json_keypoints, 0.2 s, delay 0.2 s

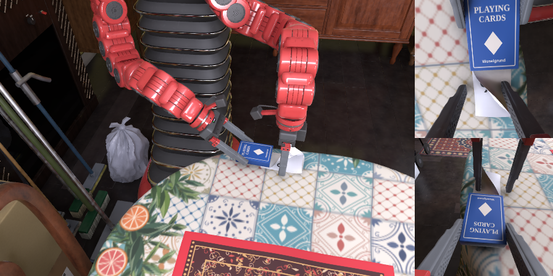R 392 294 19, 6 78 -62, 100 -7 0, 65. L 416 397 17, 3 0 -100, -100 4 -3, 55. Camera 1046 355 717, -69 -18 -70, -20 98 -5
{"right": {"points": [385.0, 200.3, 93.4, 349.9, 297.6, 19.3, 434.7, 291.3, 19.5]}, "left": {"points": [413.0, 397.0, 136.7, 378.7, 398.9, 15.7, 454.0, 395.6, 17.8]}}

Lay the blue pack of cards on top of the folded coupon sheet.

{"right": {"points": [385.7, 201.4, 92.4, 355.4, 297.5, 17.2, 429.9, 292.0, 17.2]}, "left": {"points": [417.6, 407.0, 137.6, 384.2, 408.5, 16.4, 459.3, 405.3, 19.0]}}
